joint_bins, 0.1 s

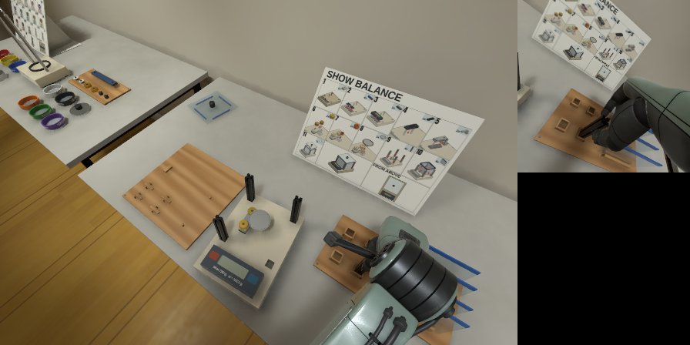R joints -4 11 99 5 -74 -8, 644 74 120, 0 0 -100, 98 20 0, 18, tips 19 30 148, 20 82 150, 8 52 89, -13 49 80. Torso joints 692. Base. Camera 347 68 661, 34 50 -79, 80 -60 -3

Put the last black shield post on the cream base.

128 128 128 128 128 128 30 128 130 128 128 126 128 128 128 128 128 128 128 128 128 128 128
